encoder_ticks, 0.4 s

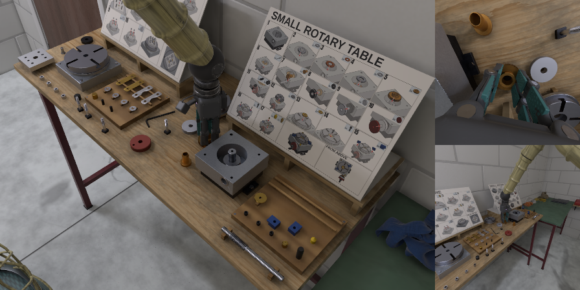R joints 131 15 -7 96 -8 -33 25, 764 -413 891, 0 0 -100, 57 82 0, 30. Torso joints 655. Base. Camera 181 -946 1650, 53 45 -71, 65 -76 0
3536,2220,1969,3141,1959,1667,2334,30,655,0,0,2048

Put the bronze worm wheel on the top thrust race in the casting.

3535,2222,1968,3140,1958,1668,2332,20,655,0,0,2048
